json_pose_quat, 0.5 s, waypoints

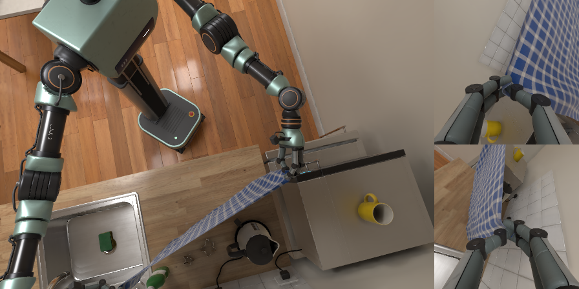R 542 -681 482, 70 39 -60, 71 -30 64, 0, tips 0 4 142, 12 2 146, -12 5 147. L 805 -120 482, 50 -80 -33, -58 -2 -82, 0, tips 0 3 145, 12 0 144, -12 -2 146. Camera 627 -266 1225, -9 14 -99, 85 52 0
{"right": {"position": [0.542, -0.681, 0.482], "rotation": [0.093, 0.676, 0.584, 0.439], "gripper": 0.000, "thumb": [0.000, 0.004, 0.142], "index": [0.012, 0.002, 0.146], "middle": [-0.012, 0.005, 0.147]}, "left": {"position": [0.805, -0.120, 0.482], "rotation": [0.010, -0.419, 0.699, -0.579], "gripper": 0.000, "thumb": [0.000, 0.003, 0.145], "index": [0.012, 0.000, 0.144], "middle": [-0.012, -0.002, 0.146]}}

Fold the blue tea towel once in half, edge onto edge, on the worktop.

{"right": {"position": [0.541, -0.682, 0.482], "rotation": [0.092, 0.673, 0.588, 0.440], "thumb": [0.000, 0.030, 0.122], "index": [0.012, -0.024, 0.130], "middle": [-0.012, -0.023, 0.130]}, "left": {"position": [0.806, -0.118, 0.481], "rotation": [0.011, -0.420, 0.699, -0.579], "thumb": [0.000, -0.029, 0.121], "index": [0.012, 0.022, 0.130], "middle": [-0.012, 0.024, 0.130]}}
